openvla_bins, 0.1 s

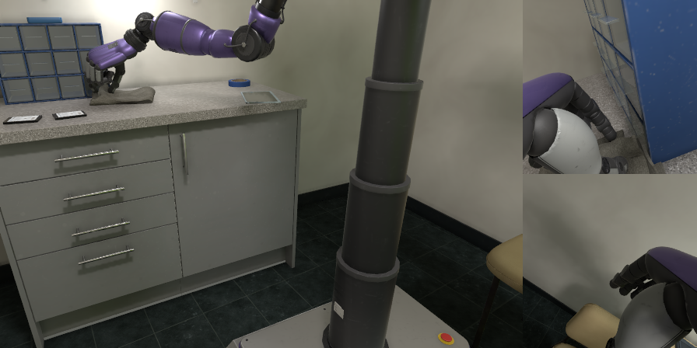R 844 -572 1109, 0 92 39, 89 -18 42, 168, tips 26 -18 216, 37 182 218, 7 183 219, -22 184 213, -49 181 180. L -663 -362 1560, -30 74 60, 86 -6 50, 16, tips 27 -54 218, 28 -116 220, 9 -76 129, -18 -70 115, -38 -69 104. Camera 1231, 0 -92 -39

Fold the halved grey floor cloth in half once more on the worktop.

128 128 128 128 128 128 255 128 128 128 128 128 128 128 128 128 128 128 128 128 128 128 129 128 129 128 128 128 12 129 121 126 129 132 126 129 129 126 128 128 126 128 128 127
